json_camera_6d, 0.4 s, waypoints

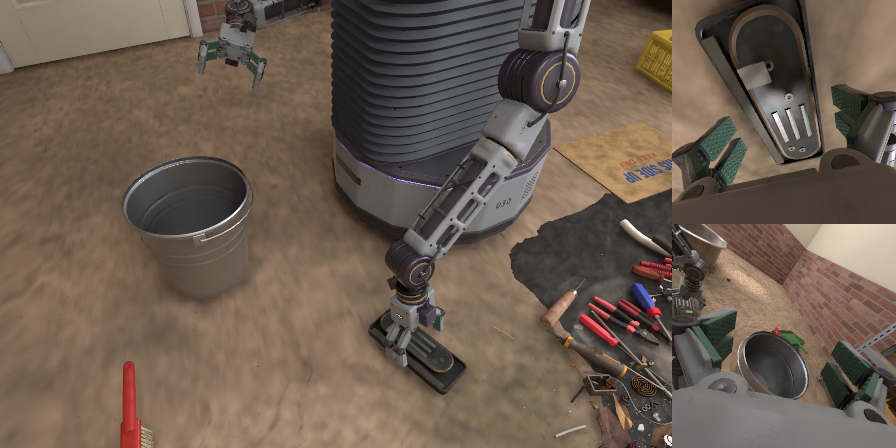R -242 -344 1053, 2 80 -60, -94 -19 -28, 112. L 176 261 1022, 15 81 57, 72 -48 50, 112. Camera 930, 0 -72 -70
{"right": {"position": [-0.242, -0.344, 1.053], "rotation": [0.341, -0.567, -0.750, -0.940, -0.191, -0.284], "gripper": 0.112}, "left": {"position": [0.176, 0.261, 1.022], "rotation": [-0.679, -0.341, 0.650, 0.720, -0.485, 0.497], "gripper": 0.112}}

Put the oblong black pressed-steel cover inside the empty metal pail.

{"right": {"position": [-0.242, -0.345, 1.053], "rotation": [0.342, -0.567, -0.749, -0.940, -0.192, -0.284], "gripper": 0.112}, "left": {"position": [0.177, 0.277, 1.033], "rotation": [-0.682, -0.340, 0.648, 0.718, -0.483, 0.502], "gripper": 0.112}}
